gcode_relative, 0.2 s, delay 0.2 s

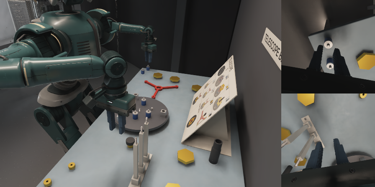R 397 -321 982, 1 -2 -100, -99 17 -1, 26. L 225 558 877, 0 -1 -100, 87 -50 0, 24. Base. Camera 622 -753 1382, -28 82 -50, 94 33 1

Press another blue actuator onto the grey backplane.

T2 G91 G1 X0.6 Y0.0 Z-10.4 A0.0 B0.0 C0.0 S14.6
